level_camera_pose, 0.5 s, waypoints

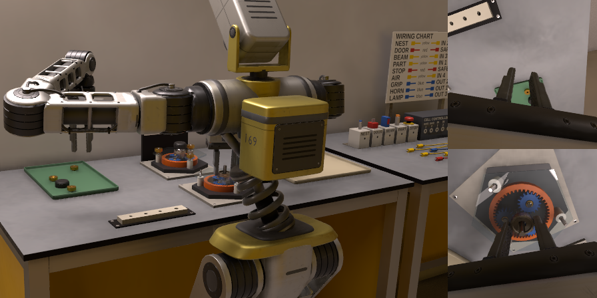R 22 492 1670, -3 99 10, -98 0 -21, 38. L -339 387 1475, 0 100 0, -100 0 -6, 25. Base. Camera 1409, 1 25 97, 100 -4 0
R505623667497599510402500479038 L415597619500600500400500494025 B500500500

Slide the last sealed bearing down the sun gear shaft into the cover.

R505623667497599510402500479048
